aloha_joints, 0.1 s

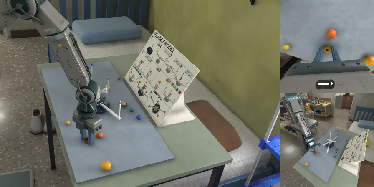R joints 33 49 5 108 -10 24 -55, 486 -231 25, 0 0 -100, 57 -82 0, 28. Torso joints 582. Base. Camera 327 -1138 865, 31 77 -56, 95 -31 9
[0.572, 0.855, 0.093, 1.880, -0.168, 0.417, -0.966, 0.25, 0.582, 0.000, 0.000, 0.000]

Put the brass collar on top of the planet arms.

[0.572, 0.856, 0.093, 1.880, -0.168, 0.417, -0.966, 0.13, 0.582, 0.000, 0.000, 0.000]
